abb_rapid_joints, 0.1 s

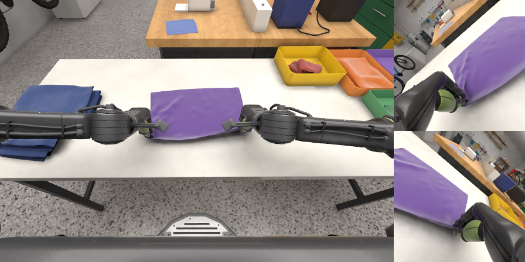R joints 73 53 -91 133 28 -81 86, 433 -161 41, 12 0 -99, 99 0 12, 0, tips 16 41 125, 23 51 126, 3 49 126, -13 47 121, -27 49 109. L joints 88 53 -106 135 35 -76 92, 415 164 43, 6 0 -100, -100 1 -6, 0, tips 13 -39 125, 21 -51 126, 3 -51 126, -13 -47 121, -28 -49 109. Torso joints 352. Base. Head 0 55. Camera 93 0 510, 57 0 -82, 0 -100 0
T_ROB_R: MoveAbsJ [73.0,52.9,-91.4,132.7,28.2,-80.7,86.2], vmax, fine, tool0;
T_ROB_R: g_MoveTo 0.0;
T_ROB_R: Set_thumb [15.5,40.8,125.3];
T_ROB_R: Set_index [23.2,50.6,125.8];
T_ROB_R: Set_middle [3.3,48.9,125.6];
T_ROB_R: Set_ring [-12.7,46.9,121.5];
T_ROB_R: Set_little [-27.2,49.3,109.3];
T_ROB_L: MoveAbsJ [87.6,53.2,-106.1,134.7,34.6,-76.4,92.4], vmax, fine, tool0;
T_ROB_L: g_MoveTo 0.0;
T_ROB_L: Set_thumb [12.8,-39.2,125.0];
T_ROB_L: Set_index [21.5,-51.3,126.0];
T_ROB_L: Set_middle [3.3,-50.8,125.8];
T_ROB_L: Set_ring [-12.6,-46.9,121.5];
T_ROB_L: Set_little [-28.0,-49.2,109.4];
Set_torso [352.3];
Set_base [0.0,0.0,0.0];
Set_head [-0.1,55.1];

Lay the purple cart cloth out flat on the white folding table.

T_ROB_R: MoveAbsJ [71.3,52.9,-92.1,133.0,26.7,-80.7,86.9], vmax, fine, tool0;
T_ROB_R: Set_thumb [16.7,58.6,118.9];
T_ROB_R: Set_index [20.3,39.2,121.2];
T_ROB_R: Set_middle [4.7,43.5,123.7];
T_ROB_R: Set_ring [-12.6,46.4,121.5];
T_ROB_R: Set_little [-27.2,49.2,109.4];
T_ROB_L: MoveAbsJ [85.4,53.1,-107.0,135.2,32.4,-76.7,93.6], vmax, fine, tool0;
T_ROB_L: Set_thumb [16.8,-57.2,118.7];
T_ROB_L: Set_index [19.8,-39.9,121.4];
T_ROB_L: Set_middle [4.0,-46.4,123.8];
T_ROB_L: Set_ring [-12.5,-47.5,121.2];
T_ROB_L: Set_little [-27.9,-50.0,109.4];
Set_base [0.0,-0.1,0.0];
